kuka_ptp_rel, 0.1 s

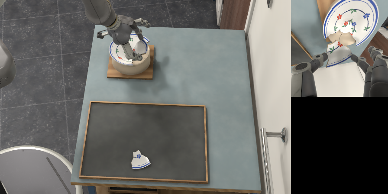R joints -1 46 -3 118 29 -19 -70, 653 -54 954, 51 -15 -85, 60 77 22, 70, tips 0 -48 176, 30 95 176, 0 46 178, -30 94 176. Torso joints 932. Base. Camera -72 -1169 2359, 34 50 -79, 83 -56 0

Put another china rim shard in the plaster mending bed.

PTP_REL {A1 -5.77, A2 1.51, A3 -3.86, A4 -1.43, A5 7.34, A6 -0.47, A7 0.83}
GRIP(56.0)
